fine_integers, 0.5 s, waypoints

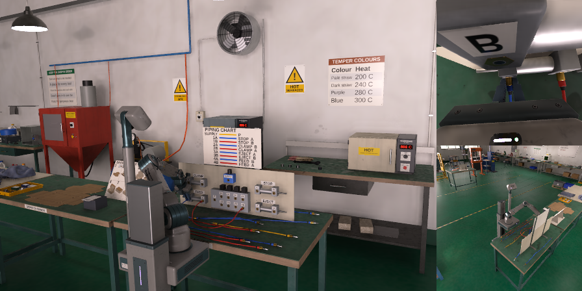R 644 330 888, 50 0 -87, -1 -100 -1, 13. Base. Camera -1314 -1065 1625, 85 50 -16, 50 -87 -3
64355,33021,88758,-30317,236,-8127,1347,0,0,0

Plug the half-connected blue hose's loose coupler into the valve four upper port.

64292,32925,88759,-30341,238,-7984,3047,-41,0,41
